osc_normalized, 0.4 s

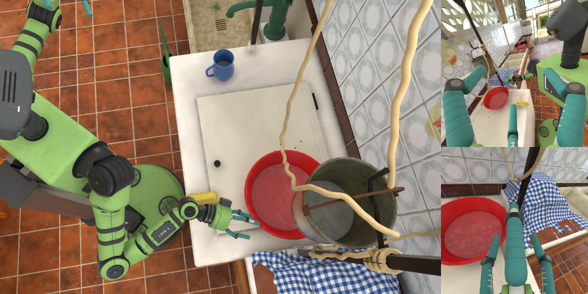R 211 -605 305, 36 -87 -34, -60 -49 63, 70. L 344 62 780, -49 -87 -7, -86 47 22, 102. Camera 100 -553 1379, 25 18 -95, 59 -81 0

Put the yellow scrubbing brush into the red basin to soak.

[-0.042, 0.462, -0.497, 0.470, -0.070, -0.041, -0.38, 0.000, 0.000, 0.000, 0.000, 0.000, 0.000, -1.00]
